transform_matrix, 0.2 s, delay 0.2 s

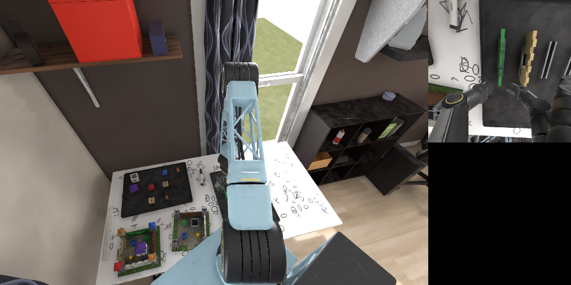R 455 -292 102, -1 0 -100, -40 -92 0, 23, tips 0 -24 176, 30 122 159, 0 22 178, -30 124 157. Base. Camera 3 153 1167, 55 -43 -72, -62 -79 0
matrix: 0.918 -0.396 -0.006 0.455 -0.396 -0.918 0.003 -0.292 -0.007 0.000 -1.000 0.102; gripper: 0.023; thumb: 0.000 -0.024 0.176; index: 0.030 0.122 0.159; middle: 0.000 0.022 0.178; ring: -0.030 0.124 0.157
base: 0.000 0.000 0.000

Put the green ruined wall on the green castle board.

matrix: 0.919 -0.394 -0.005 0.455 -0.394 -0.919 -0.001 -0.294 -0.004 0.002 -1.000 0.091; thumb: 0.000 -0.024 0.175; index: 0.030 0.126 0.156
